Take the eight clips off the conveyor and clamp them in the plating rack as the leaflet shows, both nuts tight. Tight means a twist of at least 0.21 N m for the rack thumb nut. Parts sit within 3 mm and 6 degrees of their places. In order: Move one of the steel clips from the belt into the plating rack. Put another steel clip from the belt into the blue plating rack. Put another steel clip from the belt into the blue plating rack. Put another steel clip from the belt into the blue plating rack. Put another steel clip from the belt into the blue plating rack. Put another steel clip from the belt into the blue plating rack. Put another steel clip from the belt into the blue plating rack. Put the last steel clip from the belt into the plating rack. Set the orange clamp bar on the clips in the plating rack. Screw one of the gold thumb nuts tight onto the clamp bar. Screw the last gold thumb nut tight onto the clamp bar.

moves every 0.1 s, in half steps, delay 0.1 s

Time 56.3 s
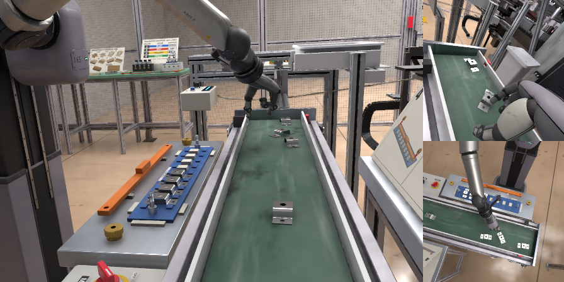C515 R529541468486595529592501540027t512512604i513567605m505536562r492534555e455458428

R557518534496486495500
R529516515
hold
hold
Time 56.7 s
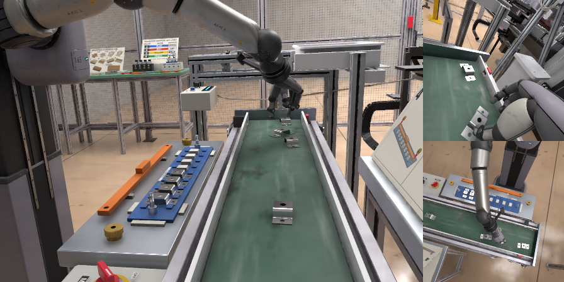C515 R541544474485596525586500550027t512512604i513567605m505536562r492534555e462471439

hold
hold
hold
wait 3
R498510501t500502500i500498500
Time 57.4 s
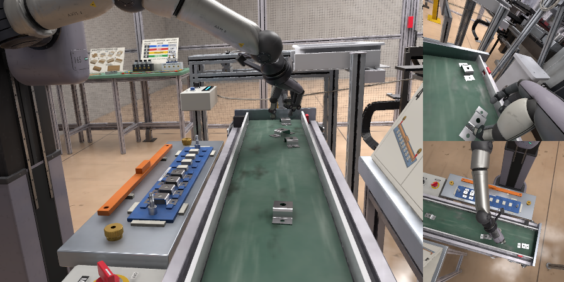C515 R541544474486596525587500550027t512512604i513567605m505536562r492534555e462471439

R500524500t500506500i500493500m500500499r500500499
R500540500t500501500i500498500m499500500r500500501
R501546502498502501500t500507499i500493499m500500499r500500499
R499540502t500499500i500502500m500500501r500500501
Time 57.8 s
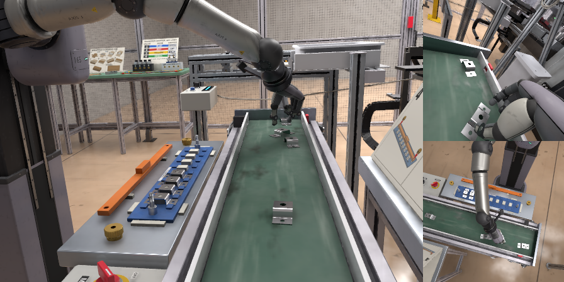C515 R542549474486596525587500550022t512515604i513563605m505536562r492534555e463474440

R499528502
R498514501
hold
hold
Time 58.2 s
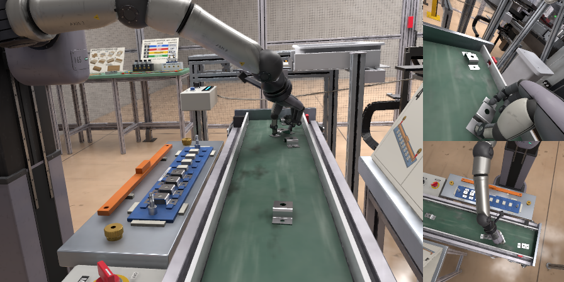C515 R542554474486596524587500549023t512515604i513564605m505536563r492534556e463479441

hold
Rt501504500i500496500
R499498502t501505500i500495500
Rt500505500i500495500
Rt500504500i500495500
Rt500502500m500500499
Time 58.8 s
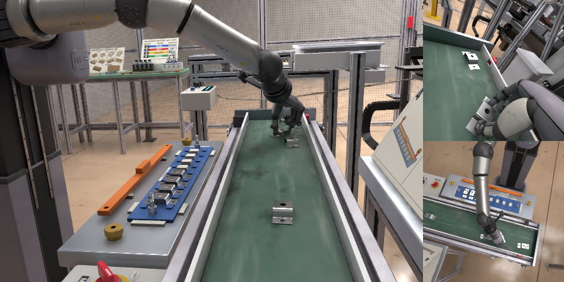C515 R542554474486596524587500549017t513519604i513560605m505536563r492534556e463479441

Rt501507499i501493499m500500498r500500498
Rt501511498i502488497m500500497
Rt501512497m500500497r500500497
R498494501t501513497i501487497m500500497
R498478501m500500497r500500498
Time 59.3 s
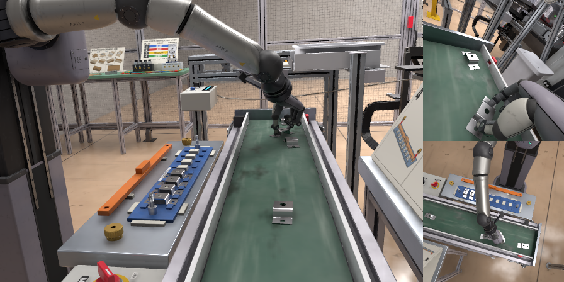C515 R542554474486596524587500549014t513520604i514558605m505537560r492534553e463479441

R494458500500502500500r500500498
R476438494500510500500m500500497r500500498
R451430487500520500500
R420446475500526500500t500511498i501489497m500500497r500500498
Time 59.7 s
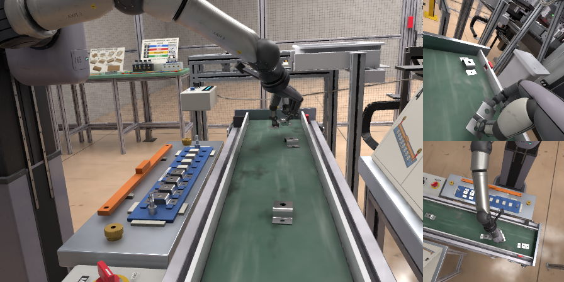C515 R540547473487596525589500546014t513520604i513558606m505537556r492534551e462472439

R397472467500530500500t500510498i501490498r500500498
R384492464501532502500t500509498i501491498m500501498
R380502465501532502500t501508498i501492498r500501498
R380512465501532502500t501507498i501493498
